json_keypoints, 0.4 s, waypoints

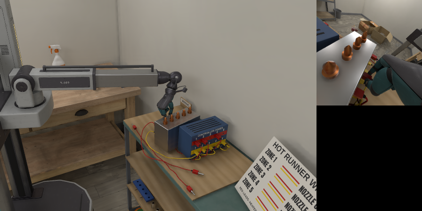R 795 -87 970, 20 -10 -97, -85 -51 -13, 0, tips 14 41 119, 15 64 122, 7 32 70, -8 28 63, -17 30 56. Base. Camera 516 -1583 1884, 13 87 -48, 99 -14 1
{"arm": {"points": [771.0, -76.0, 1086.9, 803.8, -82.3, 971.2, 786.8, -92.5, 968.6], "thumb": [13.9, 40.6, 119.5], "index": [15.5, 64.1, 122.4], "middle": [7.0, 32.1, 69.8], "ring": [-8.2, 28.4, 63.5], "little": [-17.1, 30.5, 55.9]}, "base": [0.0, 0.0, 0.000]}

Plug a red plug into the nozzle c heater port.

{"arm": {"points": [775.9, -79.0, 1087.2, 809.3, -85.8, 971.7, 792.1, -96.1, 969.2], "thumb": [20.9, 73.6, 97.5], "index": [23.5, 22.3, 101.3], "middle": [6.9, 32.1, 68.9], "ring": [-8.7, 28.5, 62.7], "little": [-16.4, 30.6, 56.4]}, "base": [0.8, 0.1, -0.001]}
